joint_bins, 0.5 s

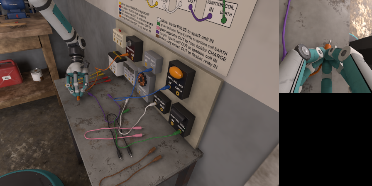R joints -10 54 95 -32 69 -93, 502 -43 38, -41 -57 -71, -63 74 -24, 7, tips 0 -12 146, 8 -3 144, 8 9 146, -4 10 145, -10 -5 145. Torso joints 705. Base. Camera 216 -711 553, 59 55 -59, 71 -70 5

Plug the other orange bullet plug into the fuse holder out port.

125 123 132 122 128 125 0 128 128 128 128 128 128 128 127 128 128 128 128 129 129 128 128 128 128 128
